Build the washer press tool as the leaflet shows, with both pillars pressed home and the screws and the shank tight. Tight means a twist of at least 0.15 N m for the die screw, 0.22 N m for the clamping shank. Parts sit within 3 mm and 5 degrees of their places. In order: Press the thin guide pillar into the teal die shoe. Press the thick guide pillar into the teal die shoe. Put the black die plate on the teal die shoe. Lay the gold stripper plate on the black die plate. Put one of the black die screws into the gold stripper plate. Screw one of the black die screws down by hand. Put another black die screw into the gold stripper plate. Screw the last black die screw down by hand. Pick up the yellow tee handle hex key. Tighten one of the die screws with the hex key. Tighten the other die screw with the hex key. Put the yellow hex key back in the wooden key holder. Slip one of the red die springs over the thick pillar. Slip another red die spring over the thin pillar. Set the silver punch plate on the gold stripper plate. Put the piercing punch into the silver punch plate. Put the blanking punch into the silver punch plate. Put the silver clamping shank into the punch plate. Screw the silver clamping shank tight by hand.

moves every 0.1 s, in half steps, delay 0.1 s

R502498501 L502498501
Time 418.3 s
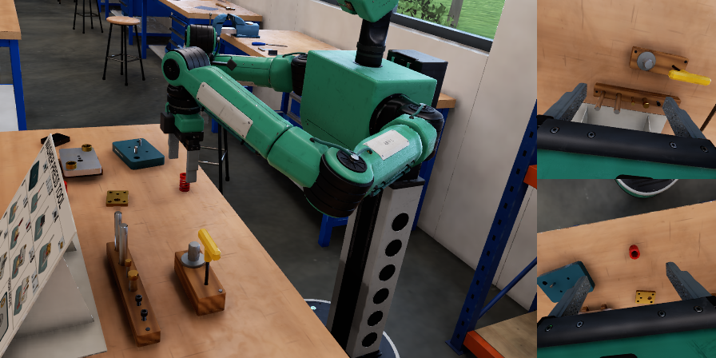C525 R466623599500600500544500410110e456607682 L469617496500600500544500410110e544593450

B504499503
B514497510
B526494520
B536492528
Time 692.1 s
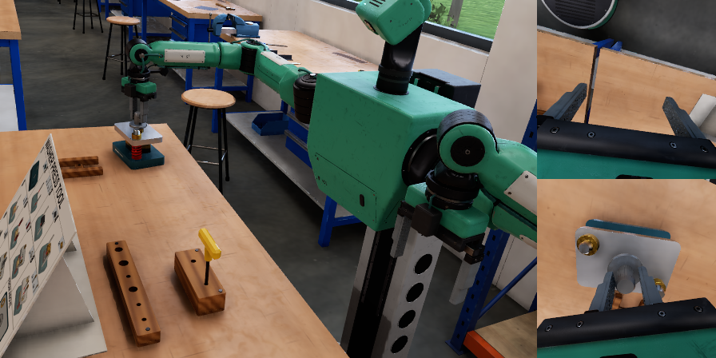C525 R415647641500600500595499467034e502593673 L572609406500600500550500413110e654593386

R502496500500398500500
R502498500500398500500
R502498500500400502500
R504498498500400502500
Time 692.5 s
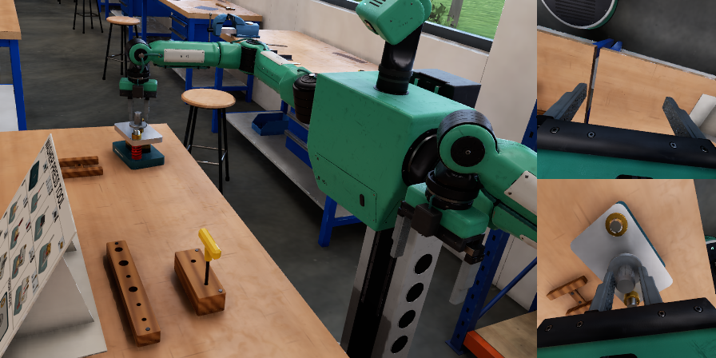C525 R415647641501600500594499534034e502592673 L572609406500600500550500413110e654593386

R504498500500398500500
R502498500500398500500
R500498500500398500500e496506500
R502498498500398500500e498508500
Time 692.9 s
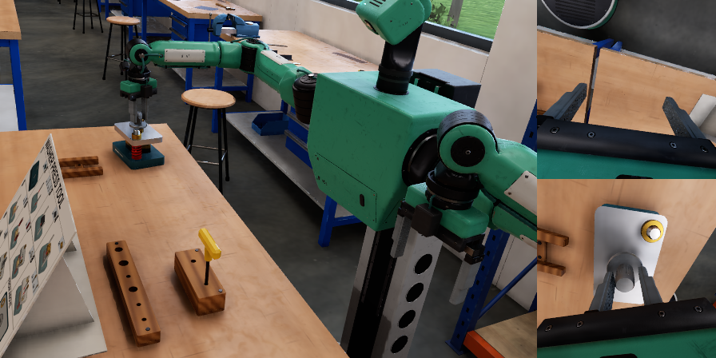C525 R415647641500600500543500590034e502592673 L572609406500600500550500413110e654593386

R502496498500398500500e498504500
R502498500500398500500e498502500
R502498500500398500500
R502498500500398500500
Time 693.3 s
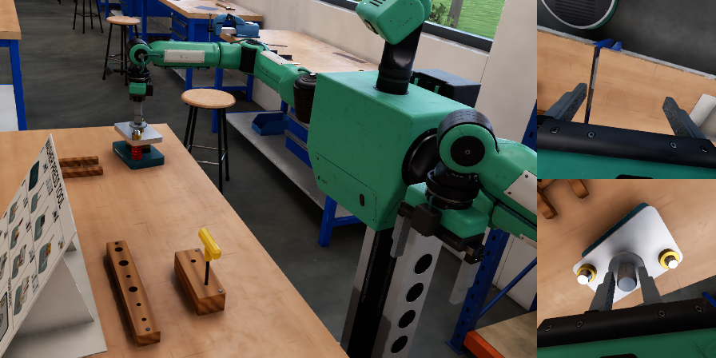C525 R415647641500600500466500594034e502593673 L572609406500600500550500413110e654593386

R502498502500400500500
R502498502498400500500
R502498500498398500500
R504498500500398500500
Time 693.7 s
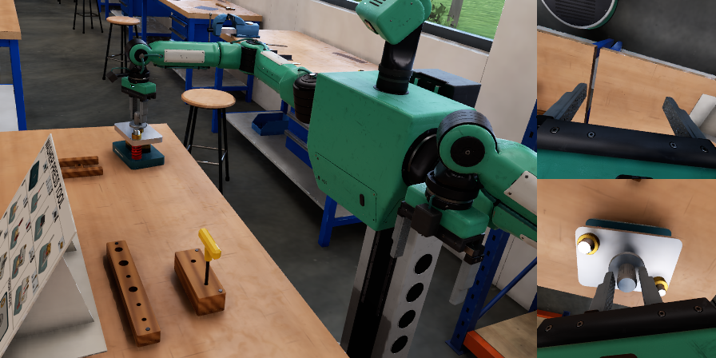C525 R415647641500600500410500544034e502592673 L572609406500600500550500413110e654593386

R504498500500398500500
R502496500500398500500
R502496500500398500500e498506500
R502498500500398500500e498508500
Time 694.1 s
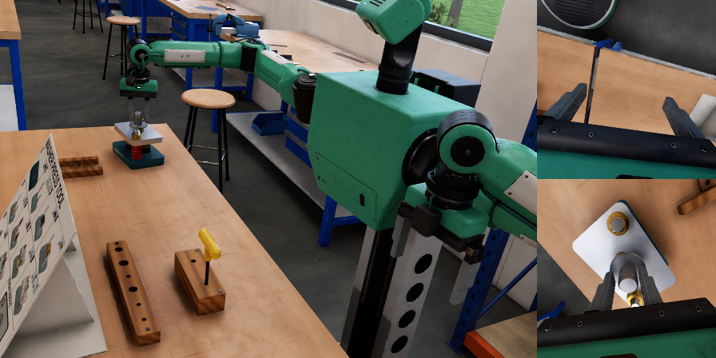C525 R415646641500600500405500468034e503592673 L572609406500600500550500413110e654593386

R502498500500398500500
R502498500500398500500
R502498500500398500500
R502498500500400500500
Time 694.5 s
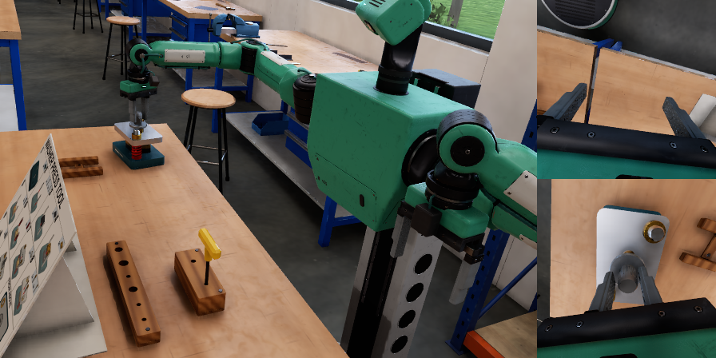C525 R415646641500600500464500407034e503593673 L572609406500600500550500413110e654593386

R502498498500398500500
R502498498500420500500
R502498500500462500500
hold
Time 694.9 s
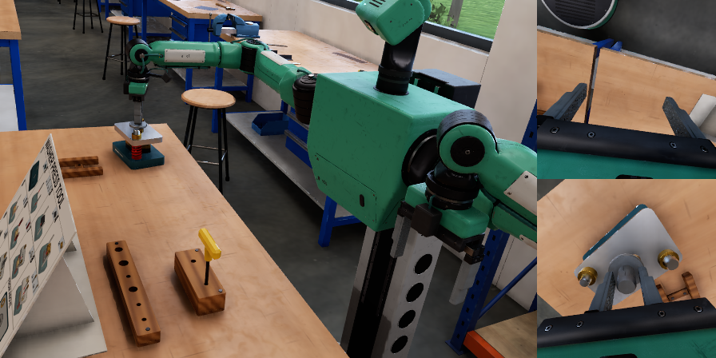C525 R415647641500600500519500402034e503592673 L572609406500600500550500413110e654593386

hold
R502498500500500500466
hold
hold
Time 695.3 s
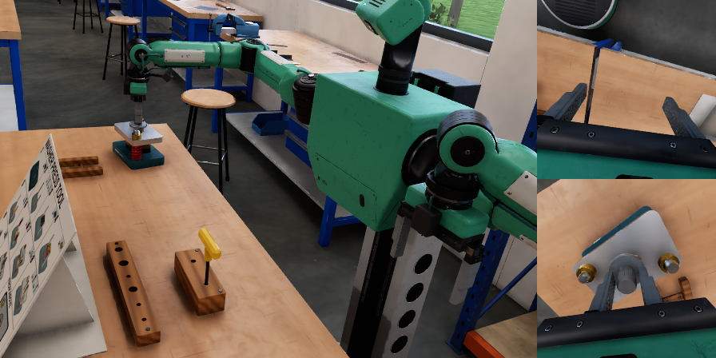C525 R415647641500600500519500402024e502592673 L572609406500600500550500413110e654593386

hold
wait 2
R502498500500544500500
R504500500500588500500
R502500500500602500500e498506502
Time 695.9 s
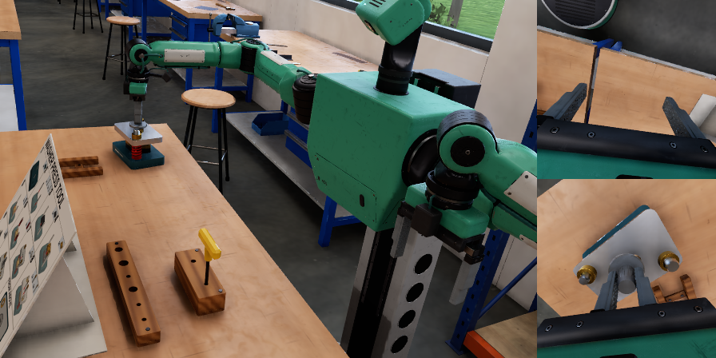C525 R415647641500600500496500400024e503592673 L572609406500600500550500413110e654593386

R502500500500602500500e498508500
R502500502500602500500
R502500502500602500500
R502500502500600500500
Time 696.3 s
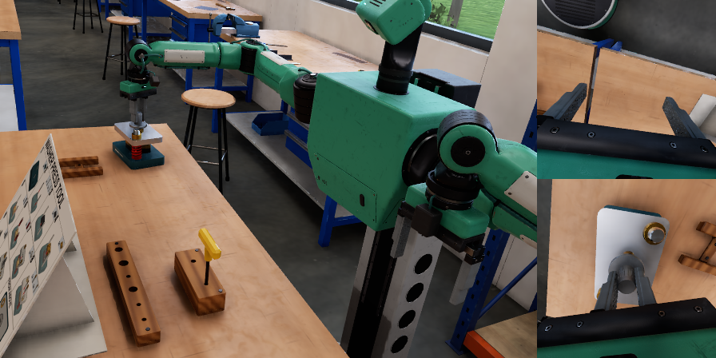C525 R415647641500600500421500439024e502593673 L572609406500600500550500413110e654593386

R504500504500602500500
R504500504500604500500
R504500502500602500500
R504500502500602500500
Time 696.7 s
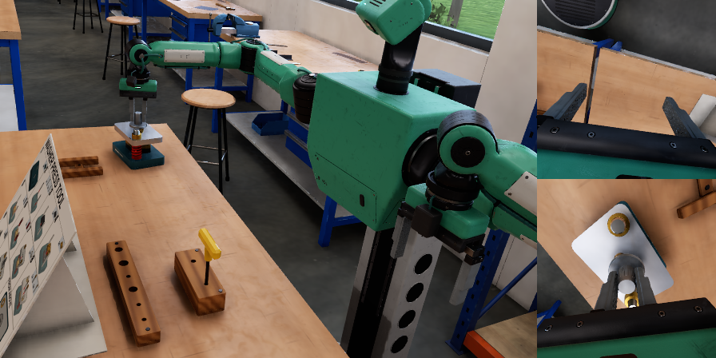C525 R415647641500600500401500513024e502592673 L572609406500600500550500414110e654593386

R504500502500602500500
R506500502500602500500e496506500
R506500502500600498500e498508500
R506500502500600498500
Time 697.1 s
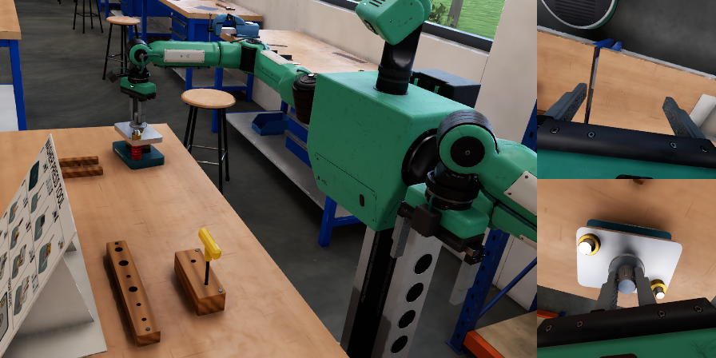C525 R415647641500600500438500578024e502593673 L572609406500600500550500413110e654593386

R506500502500602498500
R506500500500602498500
R508500501500602498500
R508500501500602498500
